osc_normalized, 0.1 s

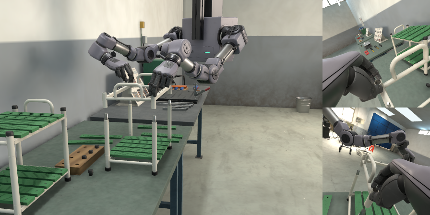R 609 -7 334, -29 27 -92, -6 95 30, 9, tips 15 35 124, 22 59 125, 5 59 125, -12 43 56, -28 40 51. L 762 340 337, 27 -15 -95, -88 -45 -18, 9, tips 15 -36 124, 22 -61 126, 5 -58 125, -12 -43 56, -28 -40 51. Base. Camera 1622 1275 556, -68 -70 -21, -72 69 0

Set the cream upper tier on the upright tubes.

[-0.004, -0.004, -0.030, -0.006, -0.007, 0.003, 1.00, 0.000, 0.000, 0.000, 0.000, 0.000, 0.000, 0.000, 0.000, 0.000, 0.000, 0.000, 0.000, 0.000, 0.000, 0.000, -0.010, 0.003, -0.032, -0.005, -0.010, -0.001, 1.00, 0.000, 0.000, 0.000, 0.000, 0.000, 0.000, 0.000, 0.000, 0.000, 0.000, 0.000, 0.000, 0.000, 0.000, 0.000, -0.002, -0.001, 0.000]
